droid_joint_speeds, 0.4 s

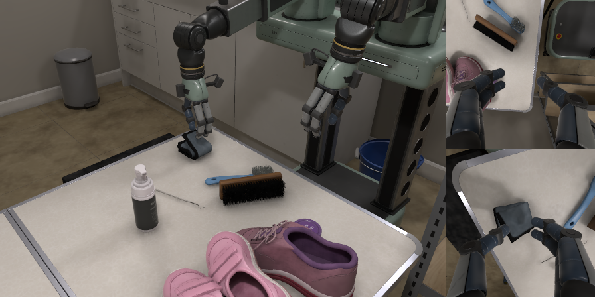R joints -7 82 119 3 -81 -72, 581 -86 77, 0 6 -100, 19 98 6, 35, tips 0 -27 145, 12 25 146, -12 25 146. L joints 14 96 43 9 -95 -13, 510 248 204, 5 -14 -99, -100 0 -5, 53, tips 0 36 146, 12 -34 147, -12 -34 147. Torso joints 586. Camera 1168 659 615, -57 -62 -54, -74 68 0

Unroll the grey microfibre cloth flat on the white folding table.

[0.01, 0.05, 0.002, -0.11, -0.09, 0.43, 0.72, 0.000, 0.000, 0.000, 0.000, 0.000, 0.000, 0.000, 0.000, 0.000, 0.00, 0.00, 0.000, 0.00, 0.00, 0.00, 0.58, 0.000, 0.000, 0.000, 0.000, 0.000, 0.000, 0.000, 0.000, 0.000, 0.000]
